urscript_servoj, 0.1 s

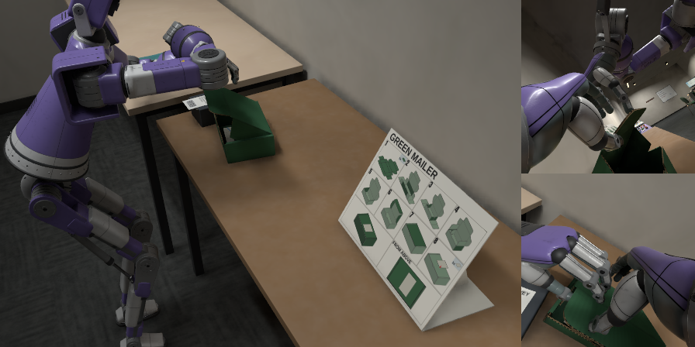R joints 118 11 -90 115 50 -100 103, 459 75 986, 7 1 -100, 100 -4 7, 78, tips 17 1 125, 21 94 125, 4 94 125, -12 95 122. L joints 47 40 -20 92 143 -72 -85, 447 105 976, 1 -90 -44, -1 44 -90, 39, tips 16 -16 125, 21 -70 126, 4 -70 125, -12 -71 122. Torso joints 410. Base. Camera 137 -1655 1818, 20 80 -57, 96 -29 -7
servoj([2.0567, 0.1916, -1.5692, 2.0088, 0.8698, -1.7501, 1.7891]) # right
rq_move(47) # right
set_thumb([0.017, 0.001, 0.125]) # right
set_index([0.021, 0.094, 0.125]) # right
set_middle([0.004, 0.094, 0.125]) # right
set_ring([-0.012, 0.095, 0.122]) # right
servoj([0.8273, 0.7016, -0.3429, 1.5987, 2.4942, -1.2620, -1.4896]) # left
rq_move(151) # left
set_thumb([0.016, -0.016, 0.125]) # left
set_index([0.021, -0.070, 0.126]) # left
set_middle([0.004, -0.070, 0.125]) # left
set_ring([-0.012, -0.071, 0.122]) # left
set_torso([0.410])
set_base([0.000, 0.000, 0.0000])

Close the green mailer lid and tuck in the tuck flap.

servoj([2.0301, 0.1820, -1.6141, 2.0238, 0.8093, -1.7542, 1.8206]) # right
rq_move(37) # right
set_thumb([0.015, -0.003, 0.124]) # right
set_index([0.021, 0.095, 0.125]) # right
set_ring([-0.012, 0.095, 0.121]) # right
servoj([0.8219, 0.7013, -0.3406, 1.5941, 2.4931, -1.2691, -1.4979]) # left
rq_move(189) # left
set_thumb([0.013, -0.028, 0.124]) # left
set_index([0.021, -0.071, 0.125]) # left
set_base([0.000, 0.000, 0.0001])
